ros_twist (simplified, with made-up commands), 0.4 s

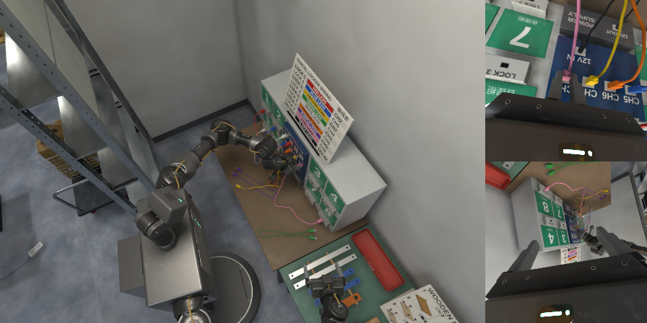R 542 -171 399, 18 80 -57, -98 22 0, 110. L 640 351 257, 65 12 -75, -17 98 1, 15. Base. Camera 308 -339 1643, 5 50 -86, 96 -26 -10

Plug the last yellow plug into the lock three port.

right_twist: {linear: {x: 0.000, y: 0.000, z: 0.000}, angular: {x: 0.00, y: 0.00, z: 0.00}}
right_gripper: {position: 0.110}
left_twist: {linear: {x: 0.000, y: 0.000, z: 0.000}, angular: {x: 0.00, y: 0.00, z: 0.00}}
left_gripper: {position: 0.028}
cmd_vel: {linear: {x: -0.001, y: 0.000}, angular: {z: 0.002}}
